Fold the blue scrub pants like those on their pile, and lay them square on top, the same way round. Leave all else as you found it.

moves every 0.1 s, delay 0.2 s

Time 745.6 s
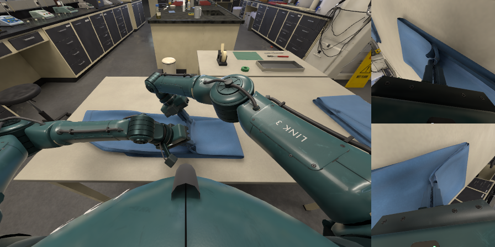C548 R504604344561576478578437499003e524543307 L504604317561575527422563501005e396563295 E500548

R499500500
hold
R500500500
R500500500
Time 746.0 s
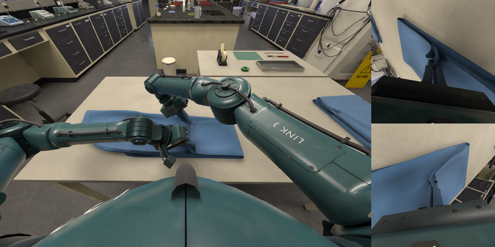C548 R504604345562575479577436499003e523544307 L503604317562573527424564501005e395563294 E500548

R497501500500500501500 L497501500500500502500
R494503500500500502500 L494502500500500503500
R493504501500500503500 L493503500500500504500
R493503501500500504500 L494503500500500504500
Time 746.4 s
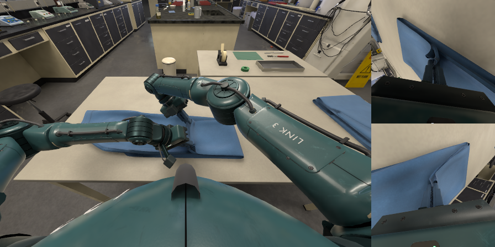C548 R503604345562576479577437499003e523544307 L503605317561574527423563501005e395563294 E500548

R494502500500499504500 L495502500500500504500
R496501500500499503510 L496501500500500503500
R497501500500500502504 L496501500499500503500
R497501501500500502500 L497501500499500502504
